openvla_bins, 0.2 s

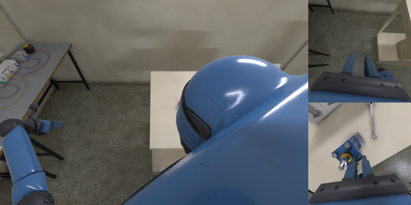R 550 51 862, 0 62 79, 90 34 -27, 18. L -521 112 761, 9 6 99, 99 12 -10, 30. Base. Head -48 52. Camera 876, 0 -62 -79

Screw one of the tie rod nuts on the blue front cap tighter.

128 126 129 128 133 135 49 128 128 128 128 128 128 82 128 128 128 128 128
